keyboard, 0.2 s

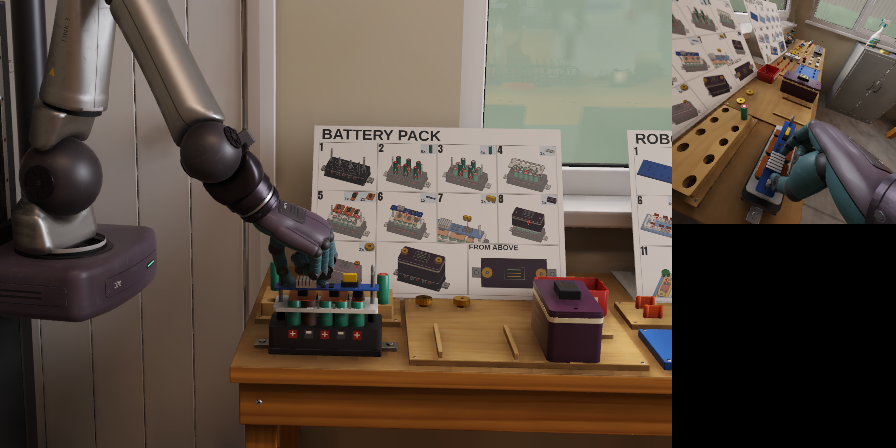R -38 380 1352, 2 93 37, 100 0 -3, 17, tips 16 25 124, 15 69 125, 6 43 74, -10 40 66, -22 39 60. Base. Camera 475, 0 22 98, 100 -1 0

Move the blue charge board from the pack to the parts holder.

> x5 thumb -1 2 0 index 0 -2 0
